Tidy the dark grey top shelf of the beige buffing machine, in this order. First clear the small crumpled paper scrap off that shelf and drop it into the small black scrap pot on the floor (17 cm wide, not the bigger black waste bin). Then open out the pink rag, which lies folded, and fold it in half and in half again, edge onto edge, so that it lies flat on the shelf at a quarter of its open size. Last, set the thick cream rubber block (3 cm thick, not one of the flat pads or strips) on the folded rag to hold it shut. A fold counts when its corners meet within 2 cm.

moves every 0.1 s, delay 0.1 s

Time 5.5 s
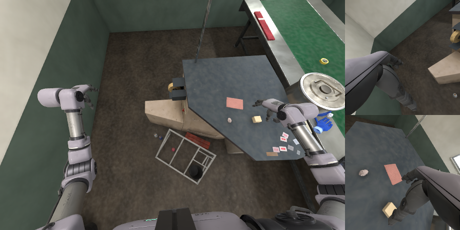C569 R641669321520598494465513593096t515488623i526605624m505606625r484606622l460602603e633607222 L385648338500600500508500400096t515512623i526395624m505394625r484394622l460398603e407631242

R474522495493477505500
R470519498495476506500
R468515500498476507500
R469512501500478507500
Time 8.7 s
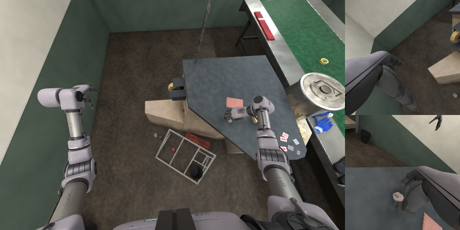C569 R608698320500600500400500506047t515517624i523578626m505578625r486579622l465579609e603629251 L385648338500600500508500400096t515512623i526395624m505394625r484394622l460398603e407631242

R500502500
R500505500
R500506500
R500506500
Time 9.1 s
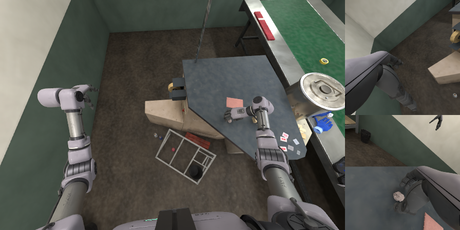C569 R608699320500600500400500506048t515515624i523578626m505579625r486579622l465579609e603629251 L385648338500600500508500400096t515512623i526395624m505394625r484394622l460398603e407631242

R500505500
R500505500
R500506500
R500506500
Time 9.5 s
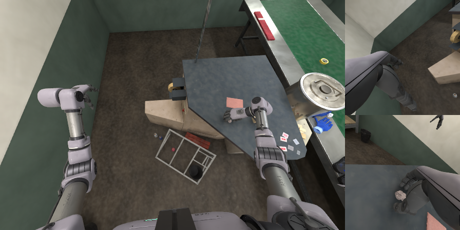C569 R608702320500600500400500506048t515515624i523578626m505579625r486579622l465579609e601628253 L385648338500600500508500400096t515512623i526395624m505394625r484394622l460398603e407631242

R500500500
hold
hold
hold
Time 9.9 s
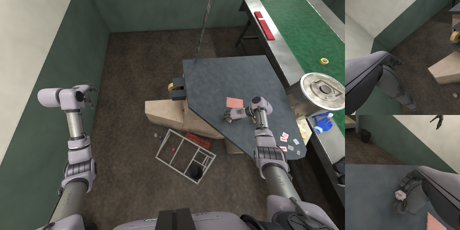C569 R608701320500600500400500506048t515515624i523579626m505579625r486579622l465579609e601628253 L385648338500600500508500400096t515512623i526395624m505394625r484394622l460398603e407631242

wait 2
Rt500502500i500497500m500497500r500497500l500498500
R500499500t500505500i499494500m500495500r500495500l501496500
Rm500495500r500495500l501496500
Rt500504500i499494500m500495500r500495500l501496500
Rt500504500i499494500m500495500r500495500l501496500
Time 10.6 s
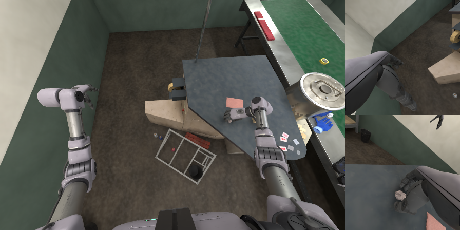C569 R608701320500600500400500506040t515519624i523574626m505575625r487575622l466576609e602628253 L385648338500600500508500400096t515512623i526395624m505394625r484394622l460398603e407631242

Ri499494500m500495500r500495500l501496500
Rt500503500i499494500m500495500r500495500l501495500
Rt500504500i499494500m500495500r500495500l501495500
Ri499494500m500495500r500495500l501495500
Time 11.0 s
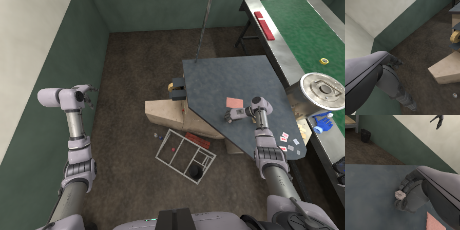C569 R608701320500600500400500506030t515523624i522567626m505569625r487569622l467571609e602628253 L385648338500600500508500400096t515512623i526395624m505394625r484394622l460398603e407631242

Rt500504500i499493499m500495500r500495500l501495500
Rt500504500i499493499m500495500r500495500l501495500
Rt500499500i500498500m500495500r500495500l501495500
Rm500495500r500494500l501495500
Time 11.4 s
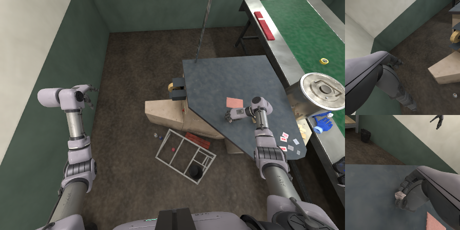C569 R608701320500600500400500506021t515525624i522560626m505563625r488563622l468565609e602628253 L385648338500600500508500400096t515512623i526395624m505394625r484394622l460398603e407631242

Rt500505499i500497499m500500499r501494500l501493500
Rt501513498i500494498m500500499
Rt501514497
R500498499m500498499
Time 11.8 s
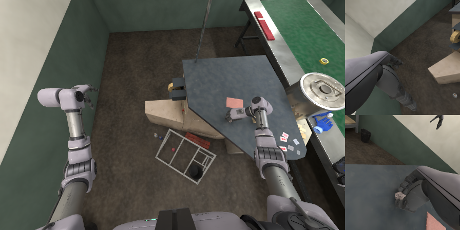C569 R608701320500600500400500506020t515526624i521559625m505562625r488556622l470558610e602628253 L385648338500600500508500400096t515512623i526395624m505394625r484394622l460398603e407631242

R499486494i499493498m500495499r500498500l500498500
R497473486i499492498
R493471470500502500500t501511497i499491497
R488477454500504500500t501513497m500496498
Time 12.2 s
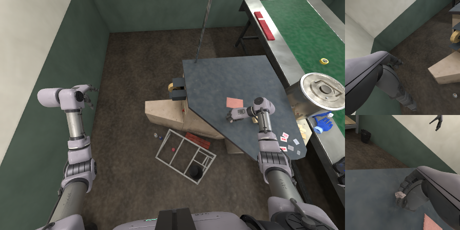C569 R608695317500600500400500506017t515528624i521559626m505561625r489554622l470555610e606629246 L385648338500600500508500400096t515512623i526395624m505394625r484394622l460398603e407631242

R483487442499507501500t501514496m500496498
R481496439499509501500t502515496i499491497m500495498r500499500l500499500
R481502440500509502500
R481504439500509502500
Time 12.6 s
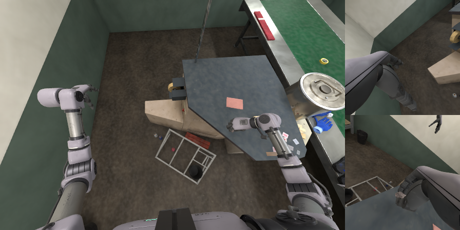C569 R601689295502600500401502515015t515529624i521558625m505560625r489554622l470555609e624621217 L385648338500600500508500400096t515512623i526395624m505394625r484394622l460398603e406631242

R482508438500509501500
R482513440500509501500
R482522444499509500500
R484531448499508499500
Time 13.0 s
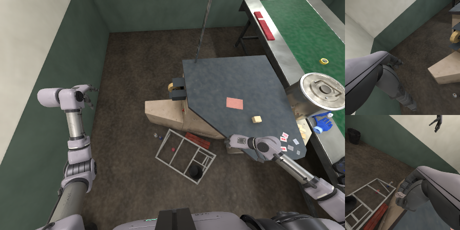C569 R593693270501600500404501528015t515529624i521557625m505559625r489553622l471554609e637599202 L385648338500600500508500400096t515512623i526395624m505394625r484394622l460398603e407631242

R485540456498507497500
R488548461498506496500
R488552466498505496500
R490551469498505495500
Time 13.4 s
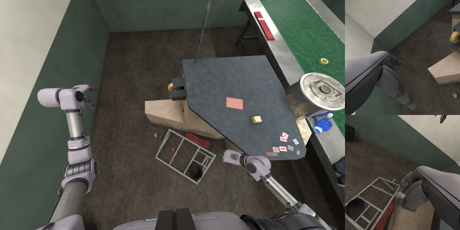C569 R586712248505600497408505539014t515529624i521557625m505559625r489553622l471554609e615618176 L385648338500600500508500400096t515512623i526395624m505394625r484394622l460398603e407631242

R490553469497505495500
R489554467497505495500
R489552469498505495500
R489551469498505495500
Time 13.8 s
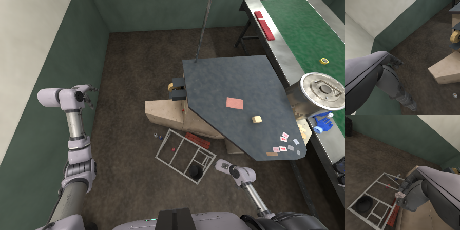C569 R582733236510599493412512545014t515529624i521557625m505559625r489553622l471554609e598629170 L385648338500600500508500400096t515512623i526395624m505394625r484394622l460398603e407631242

R489553468498505495500
R490551470498505495500t500506499m500498500r500504500l499504500
R491550470498505495500t499493503i500506502m500502502
R493539477498504496500t499496503m500501502
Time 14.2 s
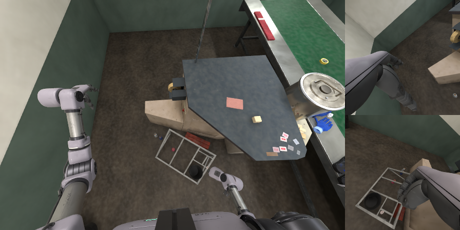C569 R578756222516598488416520551000t516540621i521551623m505555623r489553622l470554609e581637172 L385648338500600500508500400096t515512623i526395624m505394625r484394622l460398603e407631242

R496519488i500503501m500502501
Rt500505499i500497499m500499499
Rt500501500i500501500m500499500
R500500500t500502499i500501500m500499500
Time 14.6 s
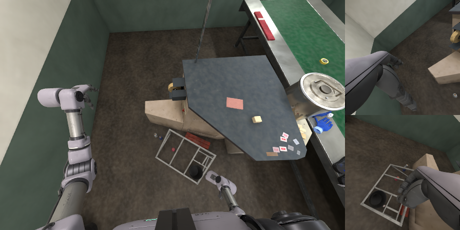C569 R576766216519597486419524554004t515537624i521555625m505557625r488557622l470558609e576641177 L385648338500600500508500400096t515512623i526395624m505394625r484394622l460398603e407631242

Rt500505499i500499500m500498500
Rt501511496i500495498m500497498
Rt501511496i500494498
R500501500t500495502i500503501m500502501
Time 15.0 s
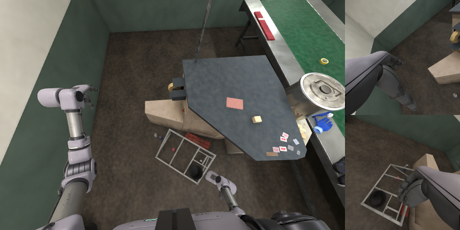C569 R576766216519597486419524554000t515542622i521554624m505555624r488557622l470558609e576641177 L385648338500600500508500400096t515512623i526395624m505394625r484394622l460398603e407631242

R500503500e500503500 L500503500e500503500
R500507500e500507500 L500507500e500507500
R500511500e500511499 L500511500e500511500
R500514500e500514499 L500514500e500515500
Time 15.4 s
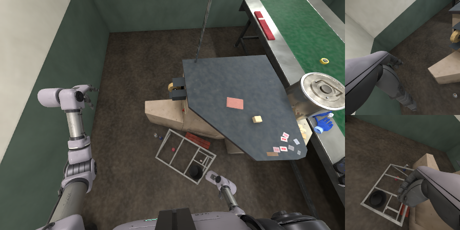C569 R576766216519597486419524554003t515538624i521556625m505556625r488557622l470558609e576641177 L385648338500600500508500400096t515512623i526395624m505394625r484394622l460398603e407631242

R500517500e500518499 L500518500e500518500
R500521500e500521501 L500521500e500521499
R500525500e500523504 L500524500e501522499
R500526501e499524505 L500526500e501523499
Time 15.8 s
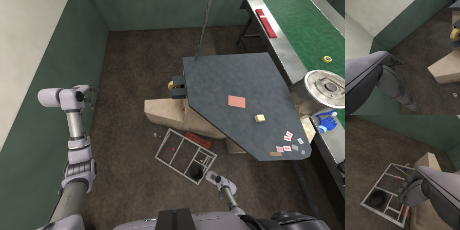C569 R576766216519597486419524554004t515538624i521557625m505556625r488557622l470558609e575643178 L385648338500600500508500400096t515512623i526395624m505394625r484394622l460398603e407633242

R500523500e500522503 L500524500e501522499
R500522499e500521501 L500522500e500522499
R500520499e500520499 L500520500e500521500
R500520500e500521499 L500520500e500521500
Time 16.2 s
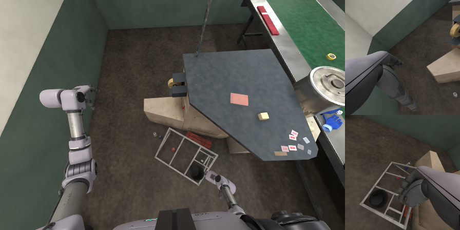C569 R576768216519597486419524554004t515538624i521557625m505556625r488557622l470558609e575642179 L385649338500600500508500400096t515512623i526395624m505394625r484394622l460398603e407632241

R500521500e500521500 L500521500e500521500
R500522500e500521501 L500522500e500521500
R500520500e500520500 L500520500e500521500
R500519500e500520498 L500519500e500520500
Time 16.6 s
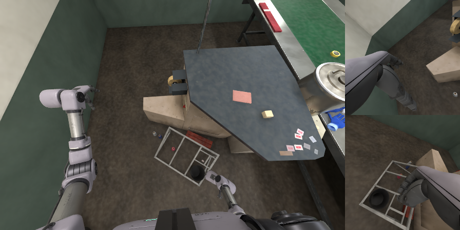C569 R576768216519597486419524554004t515538624i521557625m505556625r488557622l470558609e575642179 L385649338500600500508500400096t515512623i526395624m505394625r484394622l460398603e407632241

R500521500e500521500 L500521500e500521500
R500521500e500521500 L500521500e500521500
R500522500e500521501 L500522500e500521500
R500521500e500521500 L500521500e500521500
